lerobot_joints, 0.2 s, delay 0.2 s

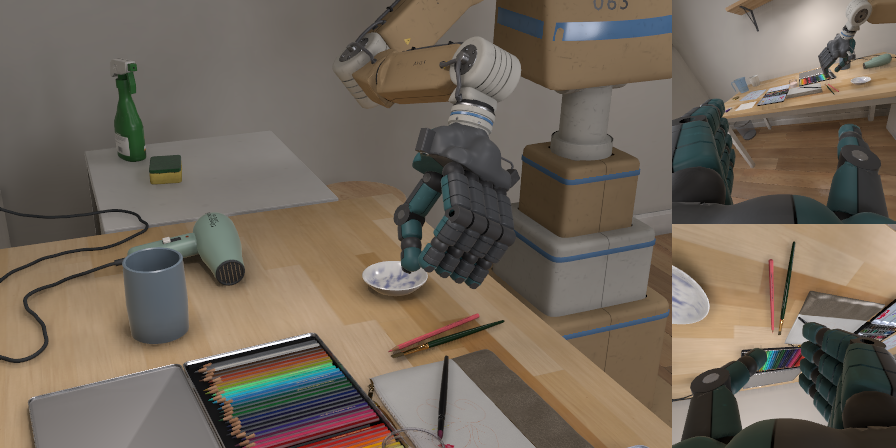R joints 10 54 101 26 -87 -6, 525 -602 118, 36 -43 -83, 92 31 23, 49, tips 0 -39 180, 43 36 183, 14 36 183, -14 36 183, -43 36 183. L joints 36 14 68 92 -72 -1, 662 25 206, 25 -96 -15, -94 -21 -27, 156, tips 0 97 180, 43 -93 183, 14 -93 183, -14 -93 183, -43 -93 183. Torso joints 486. Camera 1415 -1050 588, -87 30 -39, 34 94 -1
{"right_j1.pos": 10.2, "right_j2.pos": 54.1, "right_j3.pos": 100.6, "right_j4.pos": 26.1, "right_j5.pos": -87.1, "right_j6.pos": -6.0, "right_grip.pos": 31, "right_thumb_x.pos": 0.0, "right_thumb_y.pos": -39.1, "right_thumb_z.pos": 180.0, "right_index_x.pos": 42.7, "right_index_y.pos": 35.9, "right_index_z.pos": 183.2, "right_middle_x.pos": 14.2, "right_middle_y.pos": 35.9, "right_middle_z.pos": 183.2, "right_ring_x.pos": -14.2, "right_ring_y.pos": 35.9, "right_ring_z.pos": 183.2, "right_little_x.pos": -42.7, "right_little_y.pos": 35.9, "right_little_z.pos": 183.2, "left_j1.pos": 35.8, "left_j2.pos": 14.2, "left_j3.pos": 68.1, "left_j4.pos": 92.0, "left_j5.pos": -72.4, "left_j6.pos": -0.8, "left_grip.pos": 100, "left_thumb_x.pos": 0.0, "left_thumb_y.pos": 96.6, "left_thumb_z.pos": 180.2, "left_index_x.pos": 42.7, "left_index_y.pos": -93.4, "left_index_z.pos": 183.4, "left_middle_x.pos": 14.2, "left_middle_y.pos": -93.4, "left_middle_z.pos": 183.4, "left_ring_x.pos": -14.2, "left_ring_y.pos": -93.4, "left_ring_z.pos": 183.4, "left_little_x.pos": -42.7, "left_little_y.pos": -93.4, "left_little_z.pos": 183.4, "t1.pos": 485.9}

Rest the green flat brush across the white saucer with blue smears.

{"right_j1.pos": 17.6, "right_j2.pos": 46.5, "right_j3.pos": 96.3, "right_j4.pos": 20.3, "right_j5.pos": -97.0, "right_j6.pos": -5.8, "right_grip.pos": 32, "right_thumb_x.pos": 0.0, "right_thumb_y.pos": -39.1, "right_thumb_z.pos": 180.1, "right_index_x.pos": 42.7, "right_index_y.pos": 36.2, "right_index_z.pos": 183.3, "right_middle_x.pos": 14.2, "right_middle_y.pos": 36.2, "right_middle_z.pos": 183.3, "right_ring_x.pos": -14.2, "right_ring_y.pos": 36.2, "right_ring_z.pos": 183.3, "right_little_x.pos": -42.7, "right_little_y.pos": 36.2, "right_little_z.pos": 183.3, "left_j1.pos": 35.8, "left_j2.pos": 14.2, "left_j3.pos": 68.3, "left_j4.pos": 92.0, "left_j5.pos": -72.5, "left_j6.pos": -0.8, "left_grip.pos": 100, "left_thumb_x.pos": 0.0, "left_thumb_y.pos": 96.6, "left_thumb_z.pos": 180.2, "left_index_x.pos": 42.7, "left_index_y.pos": -93.4, "left_index_z.pos": 183.4, "left_middle_x.pos": 14.2, "left_middle_y.pos": -93.4, "left_middle_z.pos": 183.4, "left_ring_x.pos": -14.2, "left_ring_y.pos": -93.4, "left_ring_z.pos": 183.4, "left_little_x.pos": -42.7, "left_little_y.pos": -93.4, "left_little_z.pos": 183.4, "t1.pos": 485.9}
